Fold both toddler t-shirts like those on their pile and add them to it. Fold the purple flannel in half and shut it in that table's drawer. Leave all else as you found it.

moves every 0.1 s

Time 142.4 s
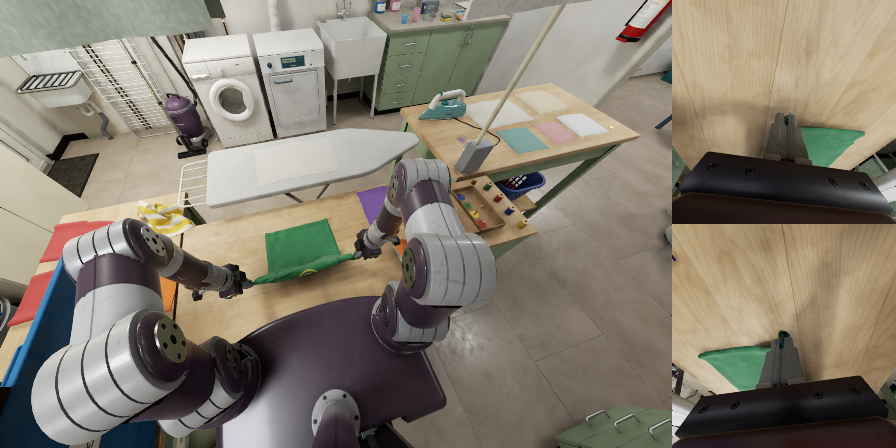C557 R521697341472596505527513405004e538575319 L425697311520596521466487593004e424575282

R507511475496499498500 L508512474495502499500
R507510476496499499500 L507510476495501499500
R507509478495498499500 L506509478495501498500
R506507481495499498500 L506507481495501498500
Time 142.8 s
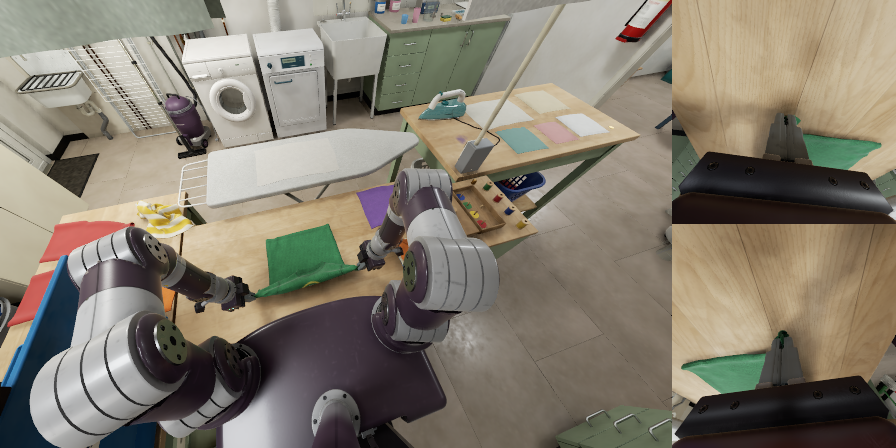C557 R524702332473596499529507405004e540579317 L428702302523596514468494594004e423579281

R504505486495499498500 L504505486495502499500
R502503491496499498500 L502503491496502499500
R501501496497499499500 L502501495497501499500
R500500498 L501500498
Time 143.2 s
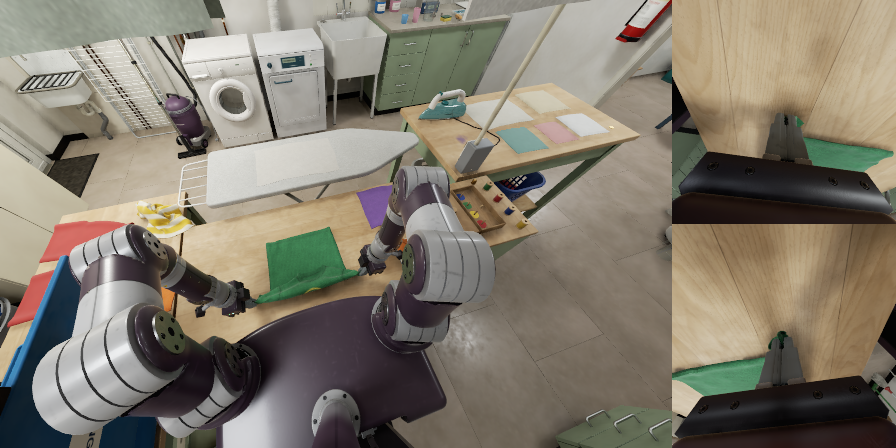C557 R526703328476597493530501405004e540579320 L429704297525597508469500595004e421579283

hold
hold
hold
hold
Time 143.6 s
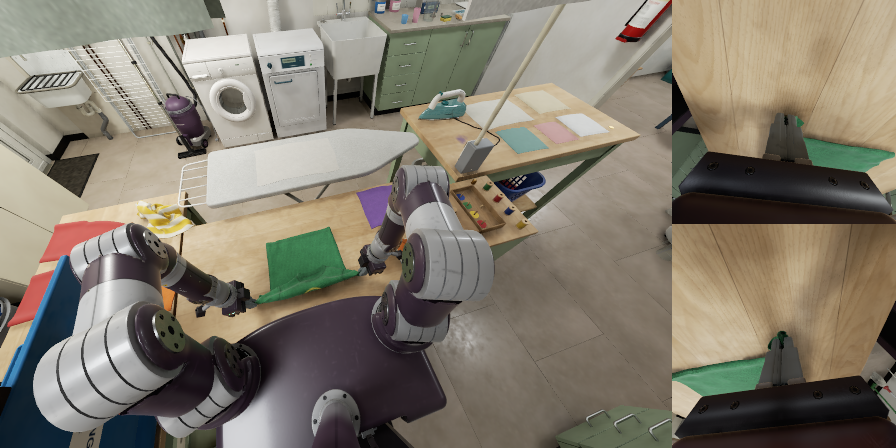C557 R526703328476597493530500405004e540579320 L429704297525597508469500595004e421579283

hold
R500500500
hold
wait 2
R501501499500500499500 L500502499500500501500
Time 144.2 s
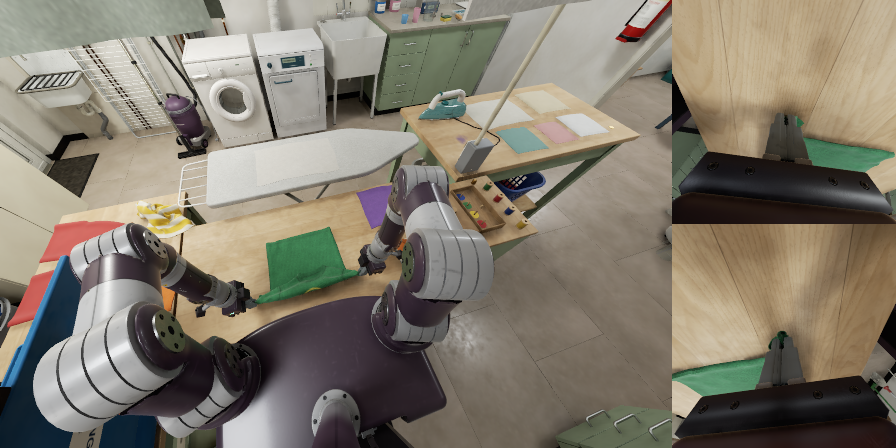C557 R525704328476597493530500405004e540580320 L429704297525597508469500595004e421579283

R501504499500500498508 L500504499499500503508
R500507499501500497500 L501507498499500504500
R500509500501500496508 L501508498499500503509
R500508500501500496500 L500508499500500503500
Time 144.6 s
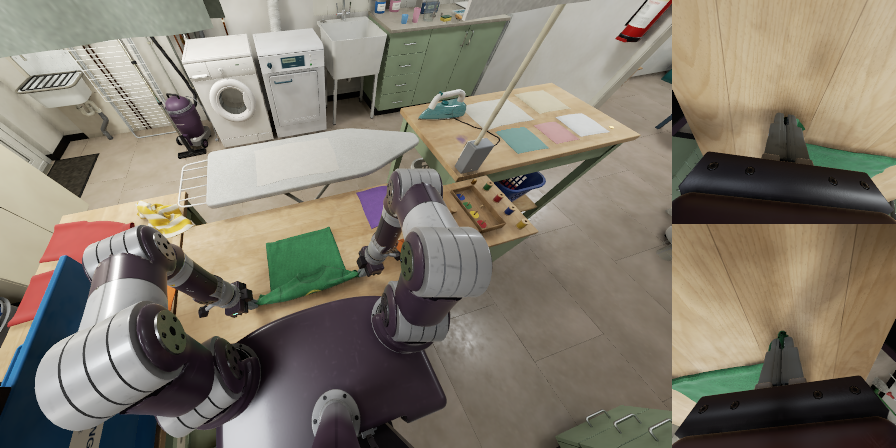C557 R525707328480598493530500405004e538582320 L429707297521598506469500595004e423582284

R501506500501500497515 L500506499499500503514e507506497
R501503499501500498510 L499503500499500503510
R501500499501500498506 L499500499500500503508
R501499500501500498500 L499499499500500503500
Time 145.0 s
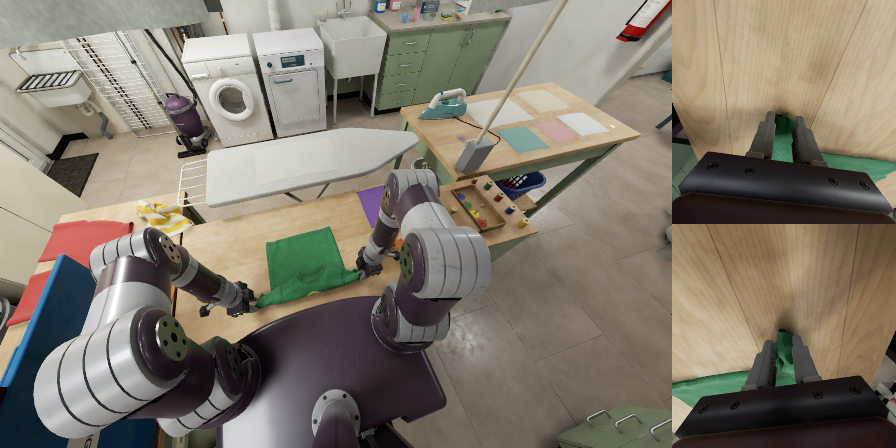C557 R526707329484599495530500405025e536582320 L429707297516599506469500595026e425582283

R501498499501500498503 L499499499
R501494499501500498500e498495492 L499494500499500501503
R501488499501500499503e498490491 L500488499499500501506e503489497
R500481500500500499500 L500481499500500501500
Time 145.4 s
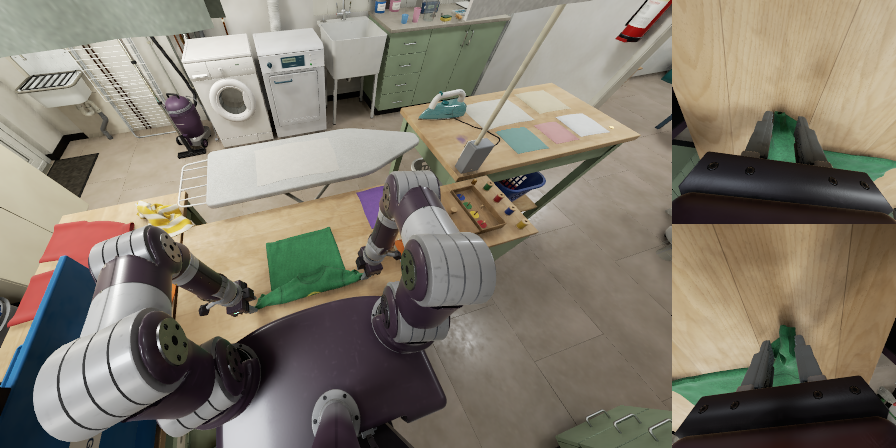C557 R526705328486599496530500405031e536581317 L428705297514599504469500595032e426581283

R500478500500500499503 L500477500
R500480501e498482494 L500479501500500501500e501487498
R499484501500500499500 L501485502499500501504
R496491501 L505492503
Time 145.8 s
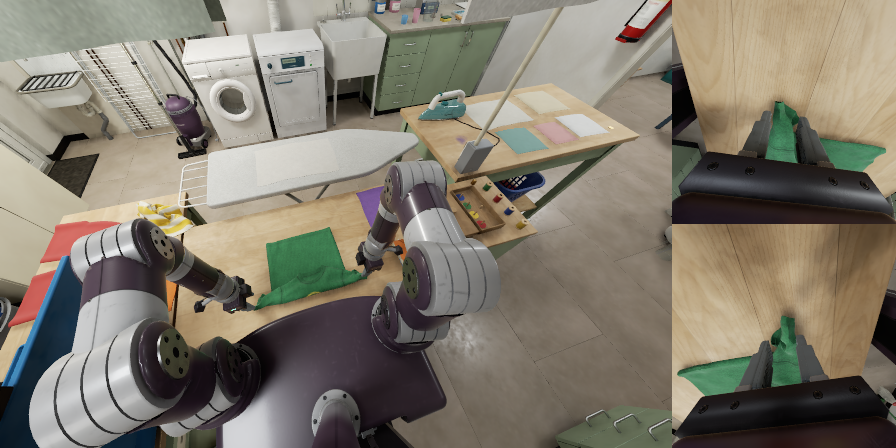C557 R526698329487599496530500405034e535574316 L428698298513599504469500595036e428574282

R491497501500500499504 L509497506499500501500
R484499502 L516499511
R478499502501500498500 L522500515500500502504
R473499502 L527500517
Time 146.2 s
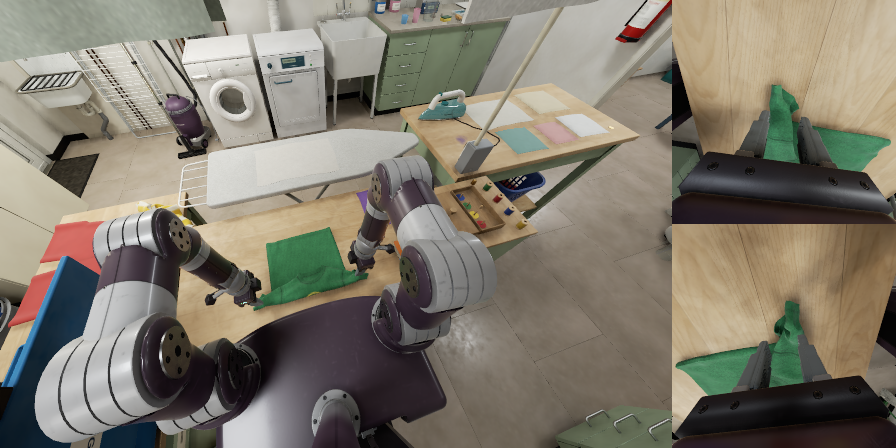C557 R518698330490599497530500405038e529573317 L436698303510599503469500595040e433573286

R469500501500500499504 L531499519500500501500
R467500501500500499500 L533499520500500501500
R468500502 L533499520500500501504
R471499502501500499500 L530499519
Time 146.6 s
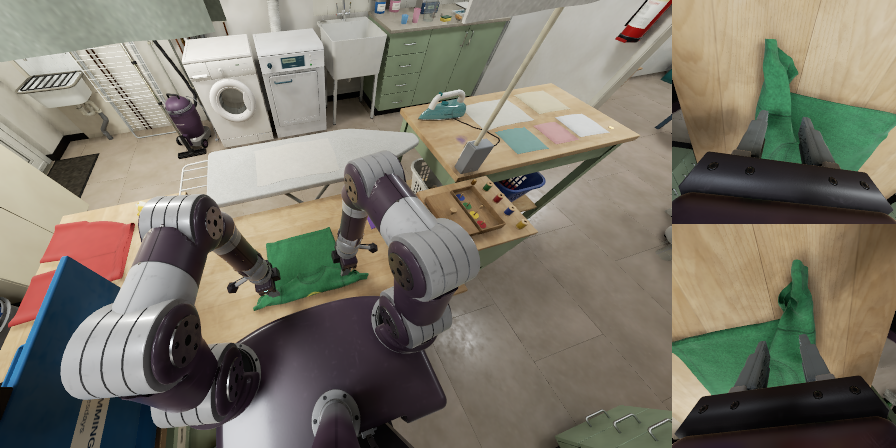C557 R505698331492600497530500405042e518573319 L449698312508600503469500595044e444573294

R475499501501500499503 L527498516500500500500
R481499500 L520498511500500501500
R487499500500500500500 L514499507
L507499504
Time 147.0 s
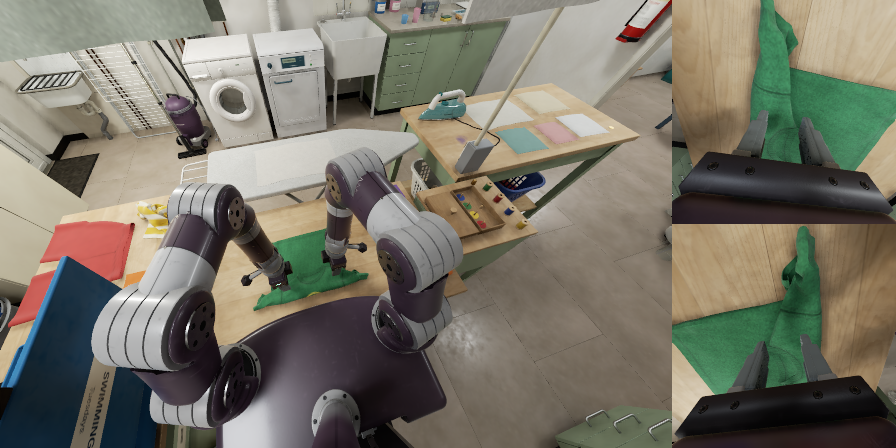C557 R498698331494600498530500405045e509572320 L456698316506600502469500595044e451572300

L502499501500500500505
R499498499
L501499499500500500496
hold
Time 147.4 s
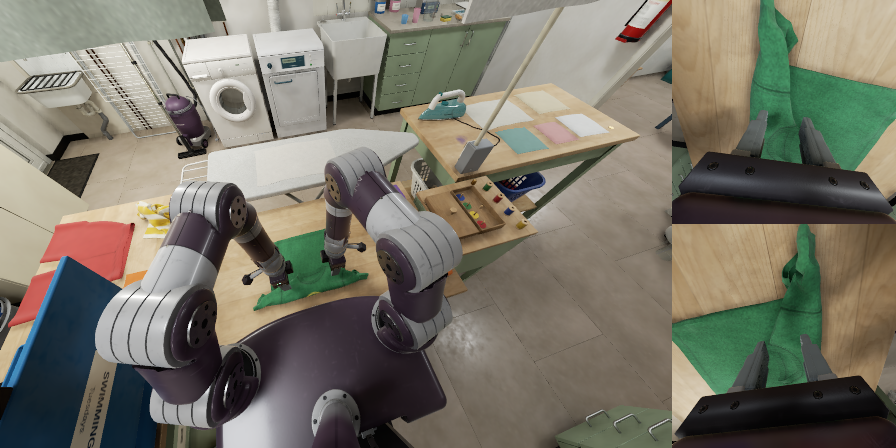C557 R498698331493600498530500405045e509572320 L456698316506600502469500595046e452572301

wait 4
L499499500
hold
hold
hold
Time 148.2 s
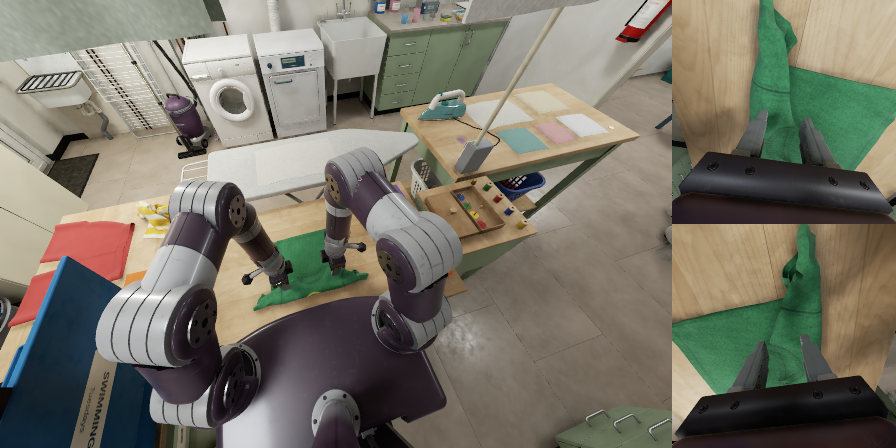C557 R498698331493600498530500405045e509572320 L456698316507600502469500595046e452572301

R500501500501504499500 L500501500500497501500
R500504501501509498503 L501503501500494501503
R499507503501512498500 L501506501500492502500
R499508503501512499494 L500509501500492502494
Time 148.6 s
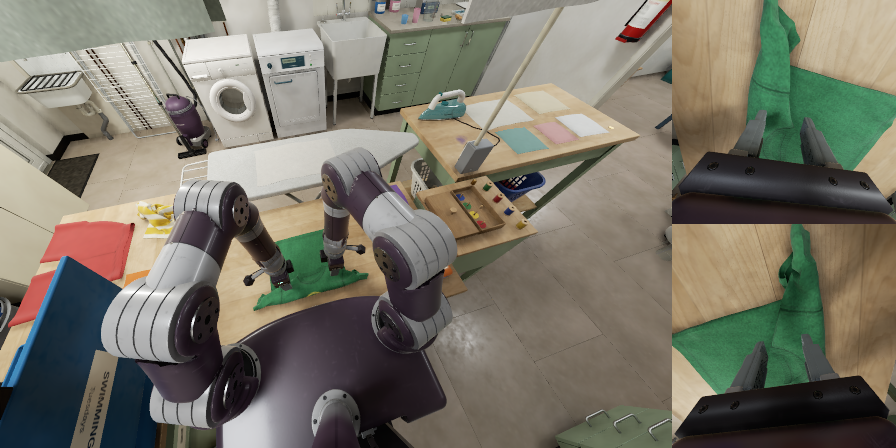C557 R498700332495600499520500402048e507574321 L456699317505600502462500593049e453573303

R499510504501512499500 L500511501500492502500
R499511503501512499500 L501511501500492501500
R499511502500512498500 L501511501500493501500
R498510502501512498500 L500510500500493502500
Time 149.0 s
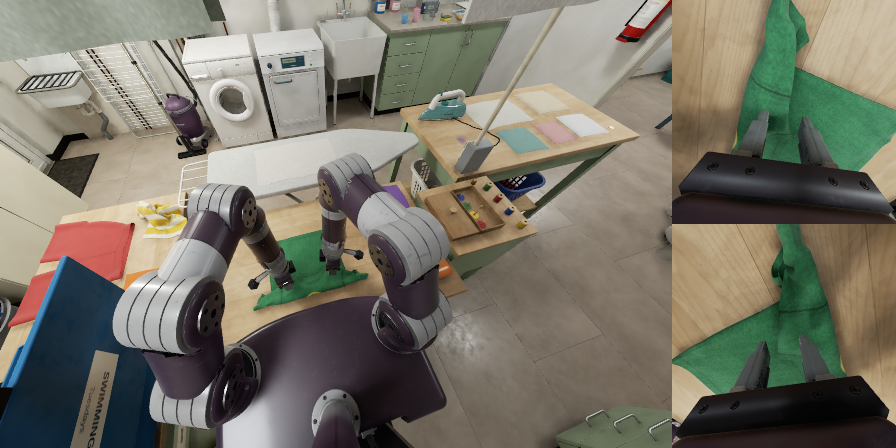C557 R497704333497600501503501400042e505578323 L456704318502600502452499588043e454578305

R499510501501509499500 L500510500501495502500
R500509500501505500500 L500509500501497501500
R501509499501503500500 L500509499501498501500
R500508499502503500500 L500508499
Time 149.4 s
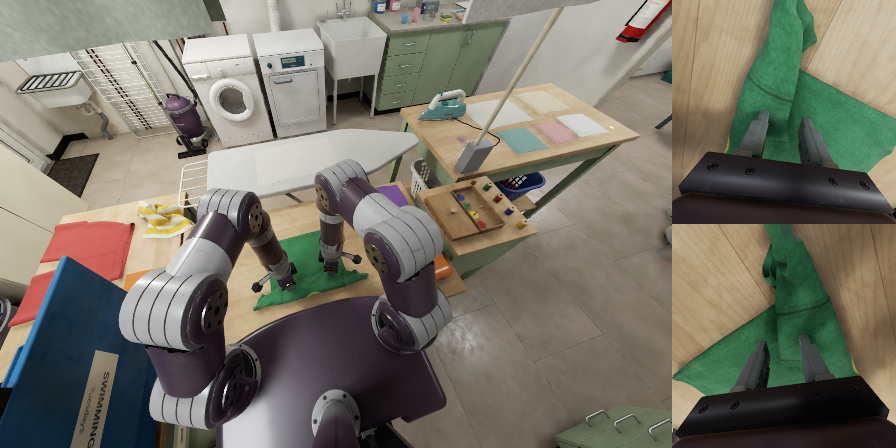C557 R497709333499600502493502400042e504582323 L456709318500600503447498585043e455582306

R500507499501503500500 L500507499501499501500
R500504500501503500500 L500504499501498501500
hold
hold
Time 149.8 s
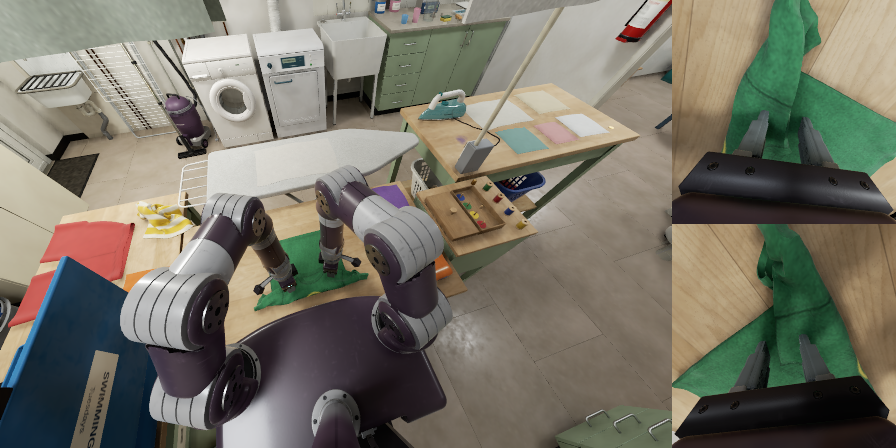C557 R497711334499600503489503401042e504585322 L456711318499600503445497584043e456584305

hold
R500500498500500500493 L501500499500500500493
R500500497500500500487 L501500498500500500487
R500499497 L502499497
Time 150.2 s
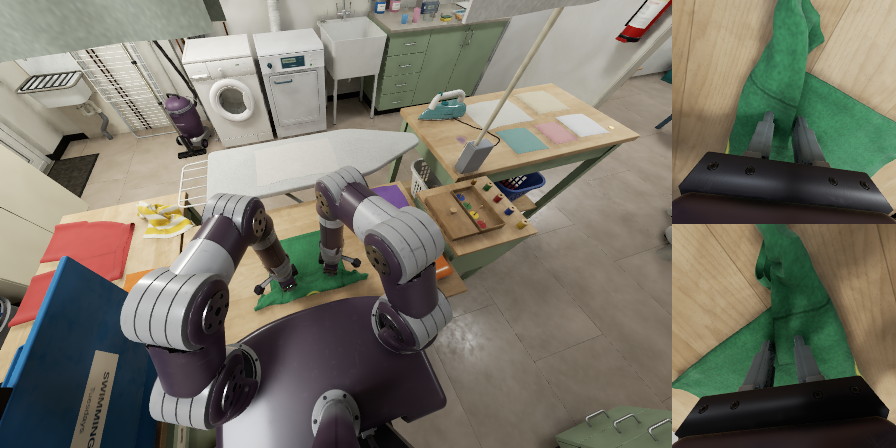C557 R497711333499600503489503401029e504585322 L457711317499600503445497584030e456585305

R499499497500500500494 L502499498500500500494
R500499496 L501500497
R500499496500500500494 L501500497500500500494
R500499496 L501499497
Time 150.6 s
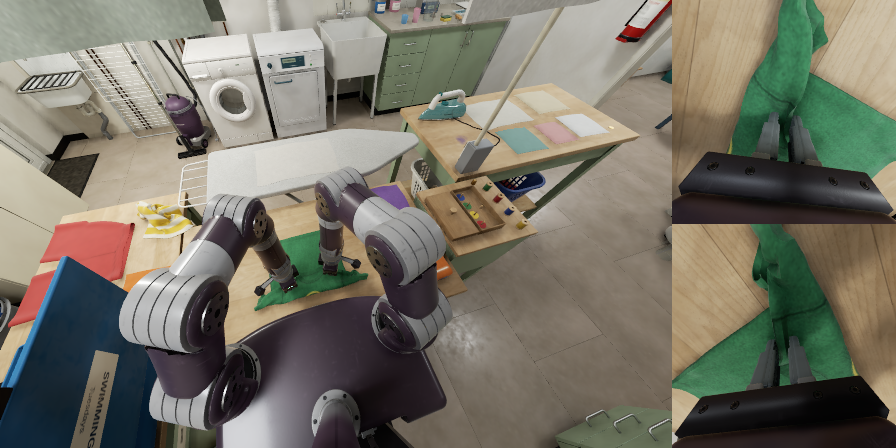C557 R497711332499600503489503401017e504585321 L457711317499600503445497584018e456585305

R500500497500500500494 L501499497500500500494
R500499497 L501500497
R500499497500500500496 L502500497500500500496
R499499497 L502499497
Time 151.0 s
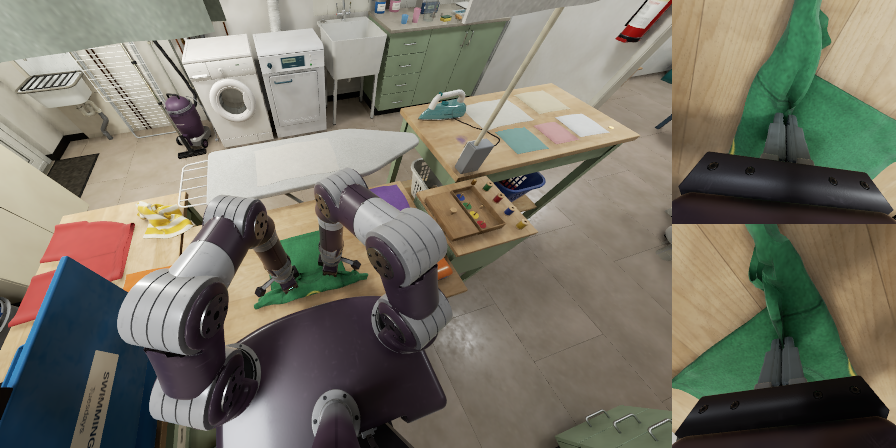C557 R496711331499600503489503401005e504585320 L458711316499600503445497584006e457585304

R500500497500500500495 L501499497500500500495
R500500496 L501499497
L501500497
R500499498
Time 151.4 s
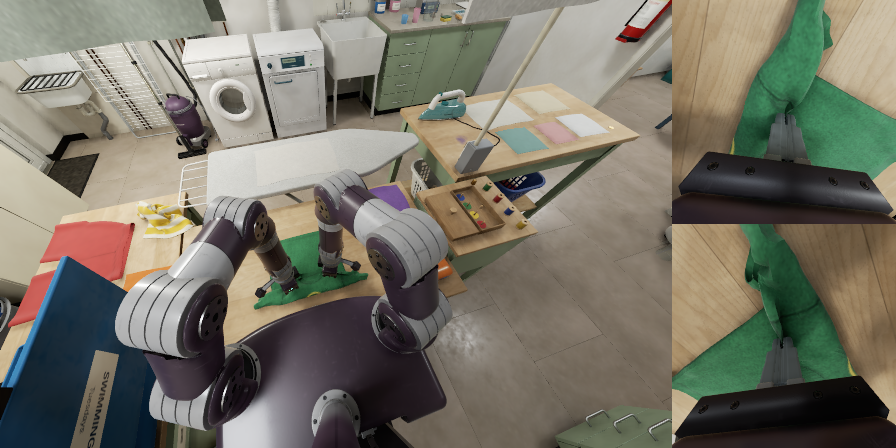C557 R496711330499600503489503401002e503585320 L458711315499600503445497584002e457584303

hold
hold
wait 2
R501497497499497499500 L501497498499503500500
R502494495498494499500 L501494497498505499500
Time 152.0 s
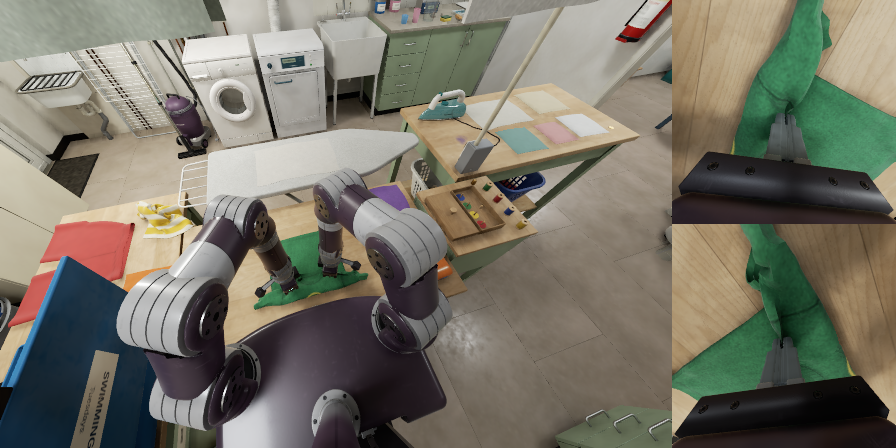C557 R497710330500600502492502400002e503584320 L458710315499600502448498585002e457584304

R503490493497492499500 L501491496497505499500
R503488491497493499500 L502488495497505499500
R504487488497493499500 L502486494497505499500
R505487487497493499500 L502486493497505499500
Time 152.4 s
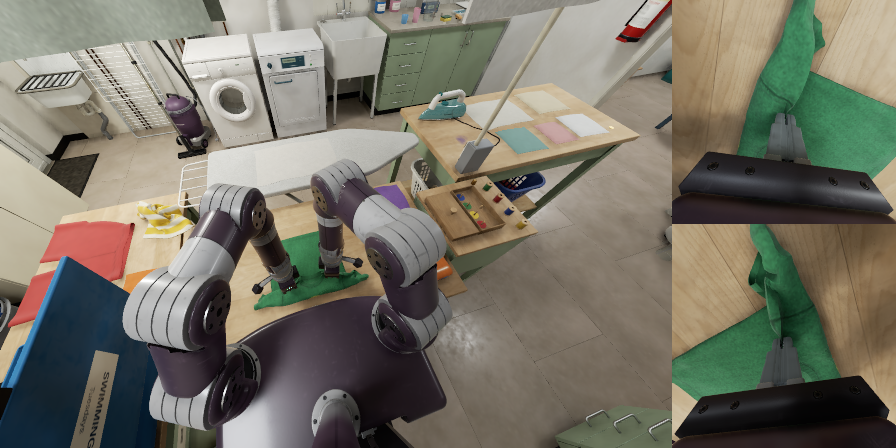C557 R498705326501600498502498400002e502579321 L459705313501600498454502589002e457579306

R505487486496493499500 L503487490496505499500
R505487485494493499500 L504488487495505498500
R505488484493493498500 L504489485494505497500
R505489484493494498500 L504489483493504497500
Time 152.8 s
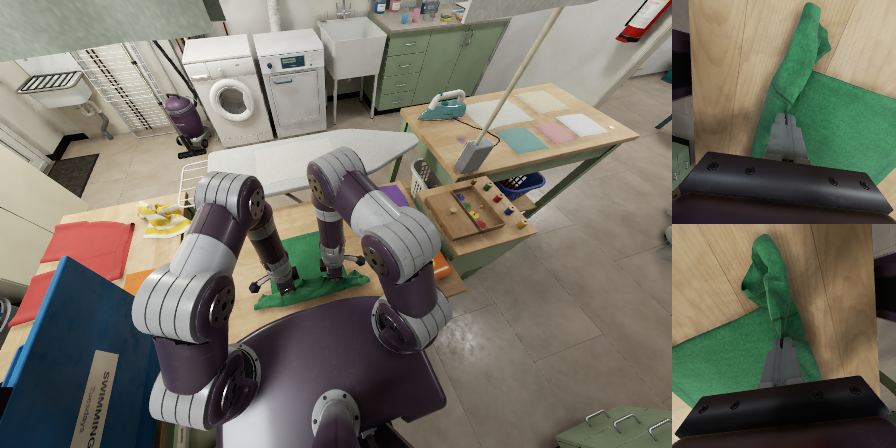C557 R500700320503599490512490401002e501574322 L461700308504599491460510591002e458574308

R505491483493494499500 L505491482493504498500
R505494482494494499500 L505493482494504498500
R506497480494494499500 L506497481494505497500
R506501480493493499500 L506501480494505497500
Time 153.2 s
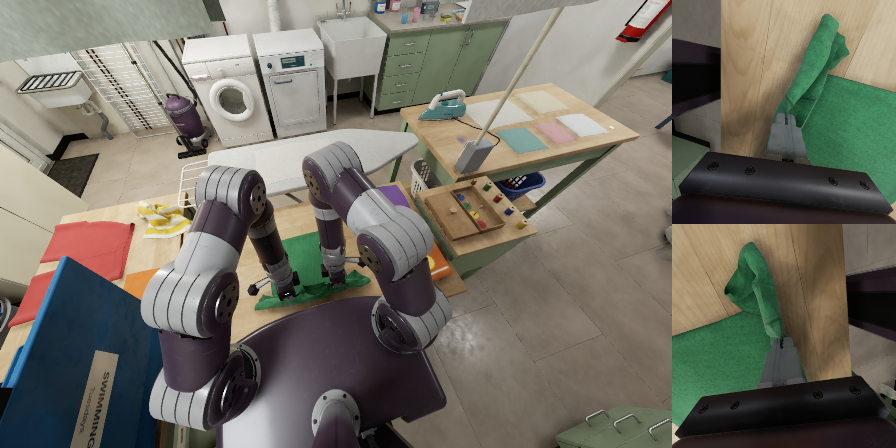C557 R502698313506598482520481404002e499572323 L463698301506598481467520592002e459572309

R506504480493494499500e494508507 L505505480494504497500
R506506480493494500500 L505507481494504497500
R505507482493494500500 L505507483494504497500
R505507483493494500500 L505507483494504497500
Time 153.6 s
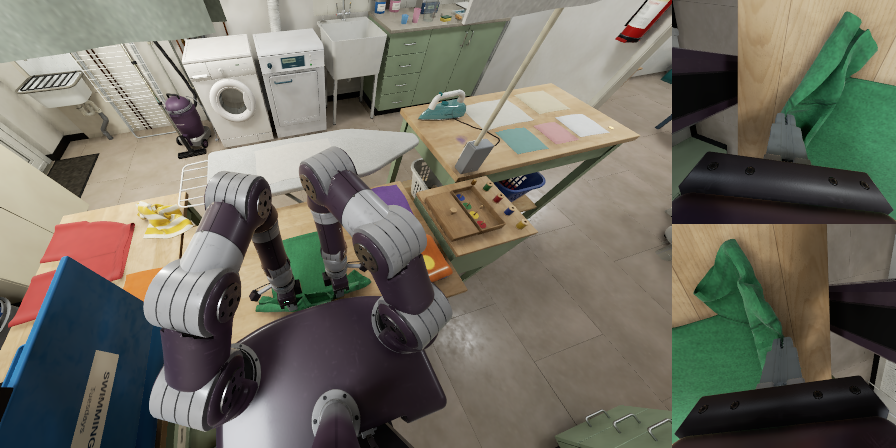C557 R505701306509596473528471409002e497576324 L465701294509596473473529592002e460576310

R505507485494495500500 L505507485495504497500
R504508487496496500500 L504507487497503498500
R503509488496496500500 L504507488497503498500
R503508488496496500500 L503508489497502498500
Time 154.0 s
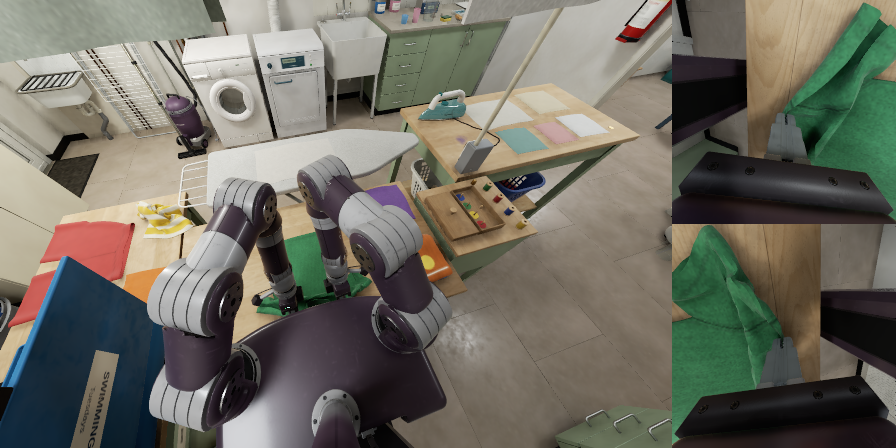C557 R506705301511594467534465413002e495581325 L467704289510594467479535591002e461580311

R503508490496497501500 L503508490497502498500
R503507491497497501500 L502508492497502498500
R502506494497497500500 L502506494497502498500
R501504496497497500500 L501503496497502498500
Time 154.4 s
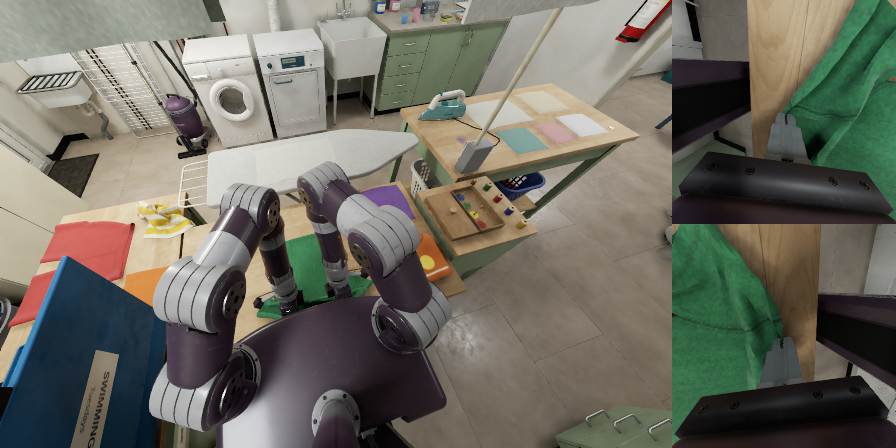C557 R507708298512592463538461416002e495585326 L468708286512592463482539590002e462585312

R501502497497498500500 L500501497
hold
hold
R500499499 L500499499500501500500
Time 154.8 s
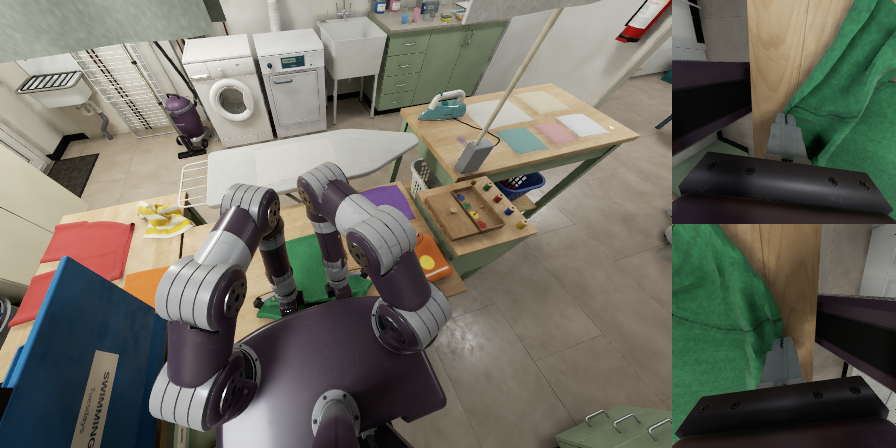C557 R507708297513591461539460417002e494587327 L468708285512591461483540590002e461586312

hold
hold
hold
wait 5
R501500498 L501500498
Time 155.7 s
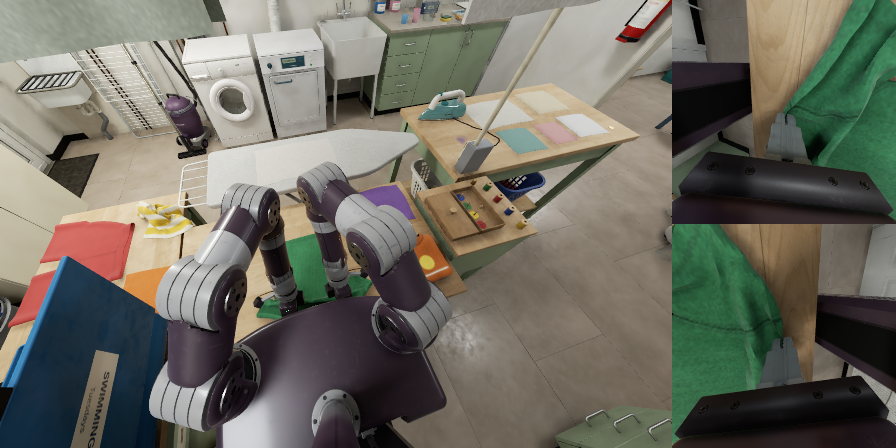C557 R507708297513591461539460417002e494587327 L468708285512591461484541590002e461586312

R501501496499500500500 L502501496499500499500
R502501494 L502501493
R503502492498500499500 L502502491499500500500
R504502490 L502502489499500500500
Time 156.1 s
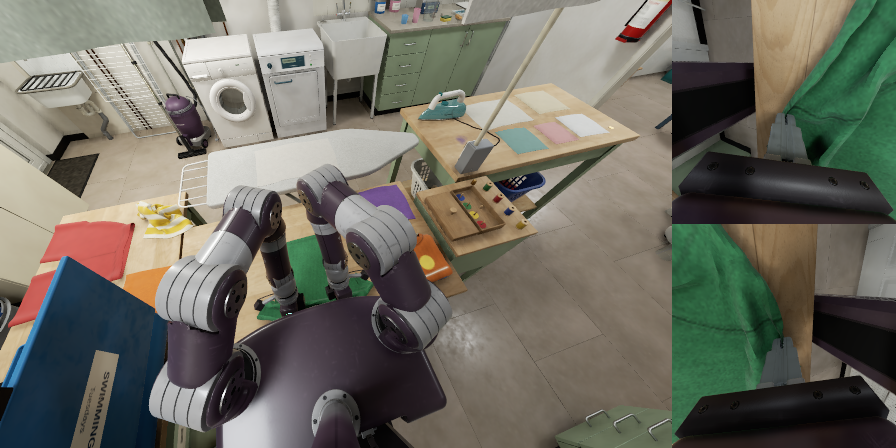C557 R508709295513590459539458418002e494588326 L469709283513591460484542589002e462587312

R504502489 L502503488498500499500
R503502490499500500500 L502502489
R503502491498499500500 L502501489499500500500
R503502493 L502501492499500500500
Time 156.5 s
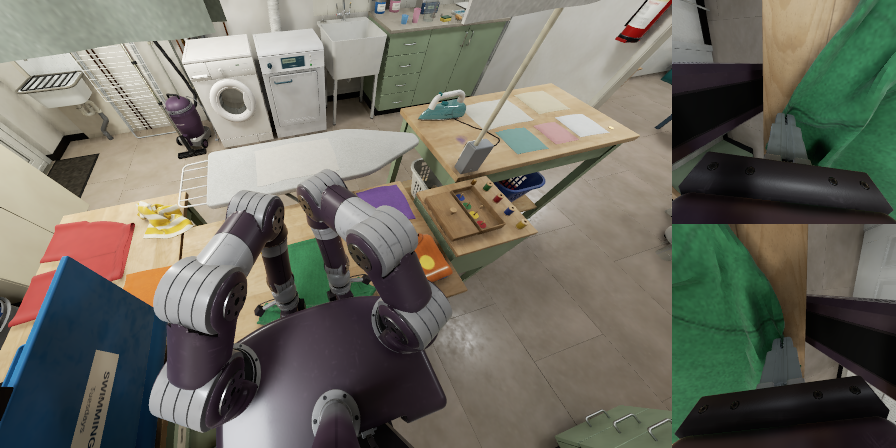C557 R510710291514590458539456419002e494590325 L469710279513590458484544589002e463589311

R502501495498500500500 L501500495498500499500
L500500497
hold
hold
hold
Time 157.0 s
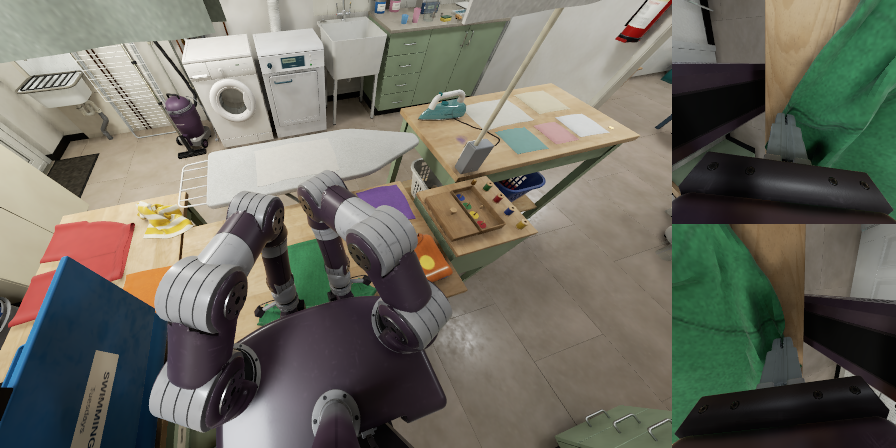C557 R510710291514589457539455420002e494591325 L470710278514589457485545588002e463590311

hold
R500499499500500499514 L500499499500500500514
R500499499500500499509 L500499499500500500510
hold
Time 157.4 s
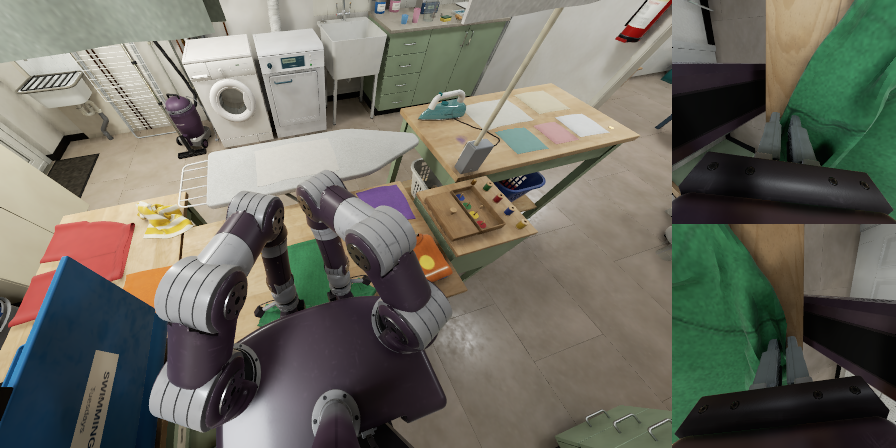C557 R510710291514589457538455420011e494591325 L469710278514589457485545588012e463590311

hold
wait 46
R501500499501500500511 L500500499500500500511
hold
R500499499 L501499499
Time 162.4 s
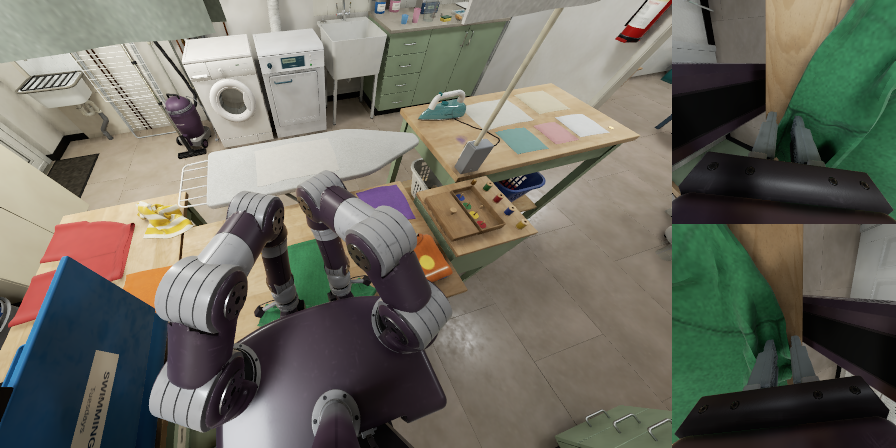C557 R510710291515589457538455419022e494590325 L469710278514589456485545588022e463590311

hold
hold
hold
R500499500 L500499499501500501505
R500496500501502500505 L499495500501498501500
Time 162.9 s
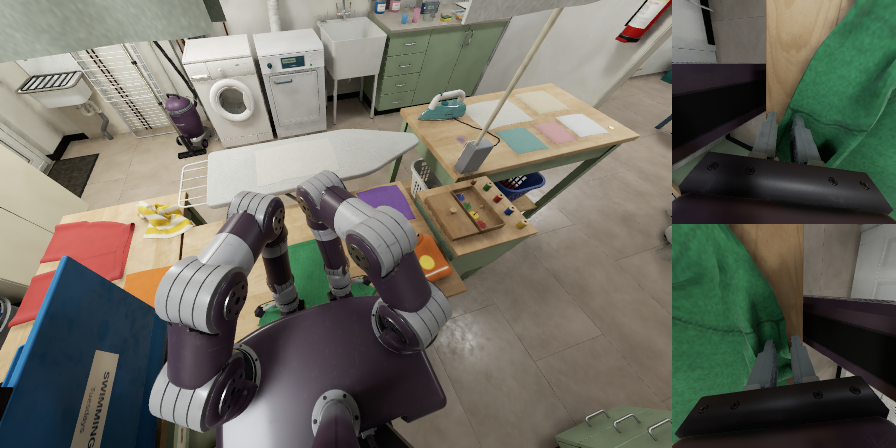C557 R510710291515589457538455419022e494590325 L470710278514589457484545588028e463589311

R500491501502503500500 L498491500501497502500
R501486502503503499500 L497486501502496502500
R501482503503503499503 L497482502502497502500
R502482504503504499500 L496482503502497502500
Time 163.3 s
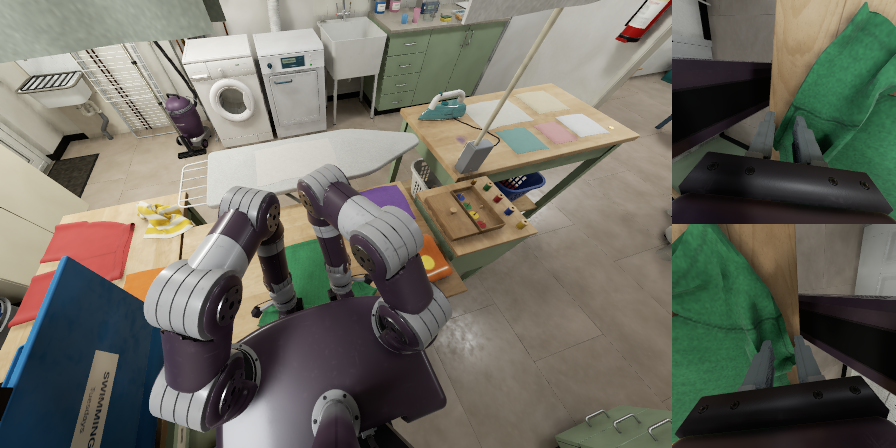C557 R510705292513591460534458416030e495584324 L469704278514590460479542588027e462583309

R502483505503504499500 L495485503502496503504
R502485508504507499500 L492488504502493504500
R502487512505510499503 L490490505503491504506
R502489517505512498500 L486491507504490504500
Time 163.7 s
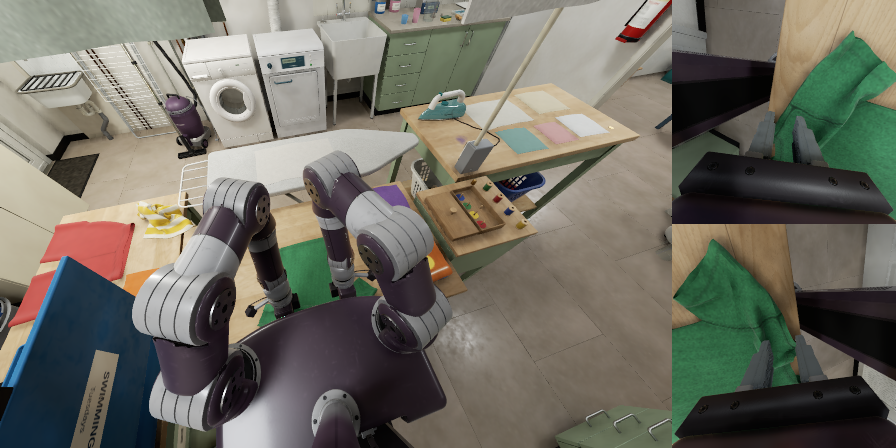C557 R511699296510593464525463411033e500576324 L465699281513592464469538587027e459577307

R501489522506512498500 L483492509504489504508
R501489527506512498500 L479492511503489504500
R502489530506513499504 L476492512503489505500
R502490532506512499500 L475493512504490505500
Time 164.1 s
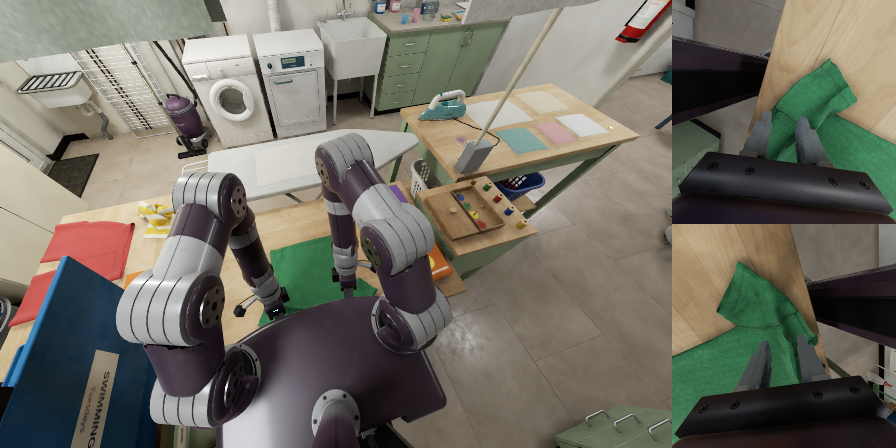C557 R511694307506595470508470405037e506570328 L457696285513595471453532582035e449572307

R502490535506512498500 L473494513504490505503
R501491535506512498500 L472494512504489505500
R501491537506512498504 L471494513504489505500
R502491536506512498500 L472495513504489505500
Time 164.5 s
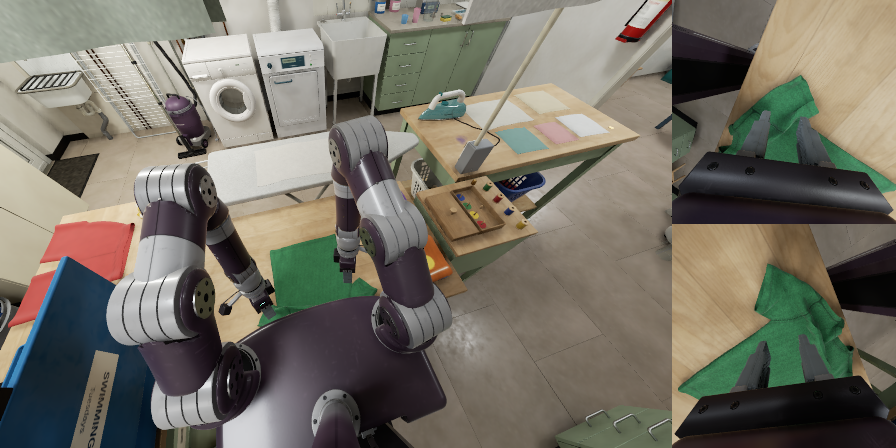C557 R512690322503597477490478403041e511564332 L445693291511597478439524576038e439568306

R503491535507512499500 L473496512504489505504
R502493533507512499500 L476496511504490504500
R501493530507512498503 L478496511504490504500
R500494525506512498500 L481497510503489505500
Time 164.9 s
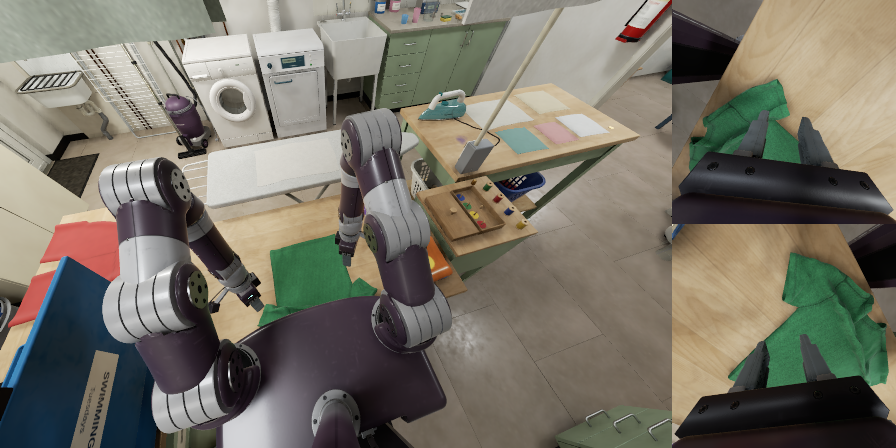C557 R512687336502599486473487405044e516561332 L435691296508599485427516566042e430565304

R500495521506512499500 L484497508504489505504
R501497514506512499500 L489498505504489505500
R501498508506511499500 L494499502504490504500
R500498503504507499500 L498499500502494503500
